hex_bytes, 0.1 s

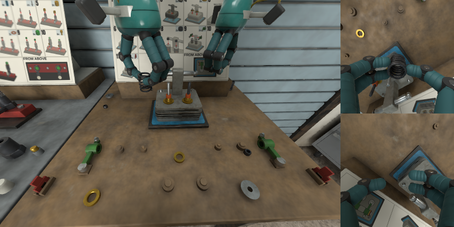R 133 111 316, -2 100 -2, -66 -3 -75, 35, tips 0 -26 129, 12 25 131, -12 25 131. L -56 109 243, 0 100 -3, -79 2 61, 22, tips 0 21 129, 12 -18 131, -12 -18 131. Base. Head -17 40. Camera 252, 0 64 77, 100 0 0

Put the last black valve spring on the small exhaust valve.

8937358268097FF715B9F80080080080080080080080080071F7C77BC805811831F0D800800800800800800800800800800800800800800
